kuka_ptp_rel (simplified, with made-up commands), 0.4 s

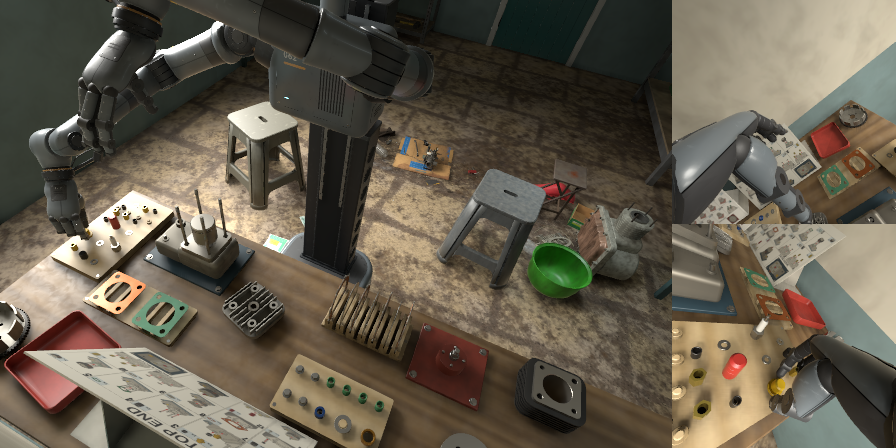R joints 14 61 -17 85 85 -56 -40, 570 -424 21, 0 0 -100, 76 65 0, 15, tips 17 24 124, 25 68 125, 6 44 75, -13 40 67. L joints 112 29 -65 64 -105 91 -122, 580 -112 455, 0 0 -100, -100 0 0, 96, tips 17 13 122, 29 -106 123, 6 -107 125, -18 -107 121. Torso joints 686. Base. Camera 946 400 832, -65 -24 -72, -43 90 9

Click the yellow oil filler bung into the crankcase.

R: PTP_REL {A1 -0.32, A2 0.20, A3 0.18, A4 0.36, A5 0.07, A6 0.03, A7 0.11}
R: GRIP(6.4)
R: SET_thumb({thumb_x -0.1, thumb_y 6.9, thumb_z -0.1})
R: SET_index({index_x 0.2, index_y -4.2, index_z 0.0})
